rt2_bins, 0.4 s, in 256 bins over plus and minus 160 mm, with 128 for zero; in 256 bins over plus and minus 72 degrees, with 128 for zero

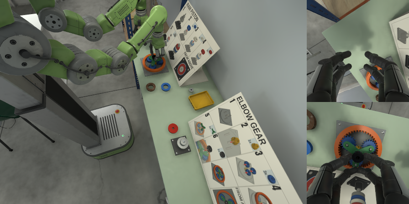R 527 97 76, 0 0 -100, -13 99 0, 22, tips 19 -19 147, 18 19 147, -18 5 142, -18 -7 142. L 488 271 97, 0 0 -100, 82 -57 0, 32, tips 18 24 147, 18 -24 147, -18 -24 147, -18 23 147. Base. Camera 288 -534 727, 16 44 -88, 95 -32 1

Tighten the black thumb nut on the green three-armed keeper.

0 124 116 127 128 128 40 240 128 128 128 128 128 128 128 128 128 128 128 128 128 128 128 128 128 128 190 128 128 128 128 128 128 128 128 128 128 128 128 128 128 128
